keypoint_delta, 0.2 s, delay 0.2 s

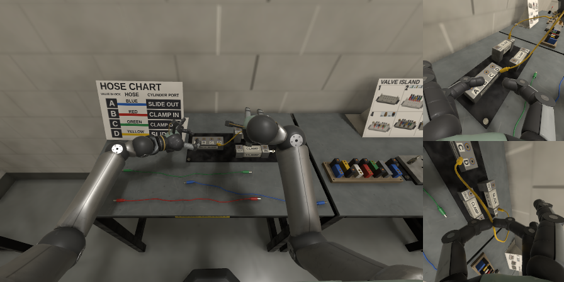R 148 491 486, 8 71 70, 16 -70 70, 0, tips 0 -10 130, 23 77 145, 0 5 131, -23 78 145. L -65 571 523, 77 35 53, 57 0 -82, 29, tips 0 24 129, 23 -102 129, 0 -22 130, -23 -102 129. Base. Camera 721, 0 75 66, 100 0 0

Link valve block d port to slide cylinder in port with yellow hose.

R504474509500492509500490508t500506496i500500500m500491495r500500500 L466487474499503500493503506t500500500i500500500m500500500r500500500
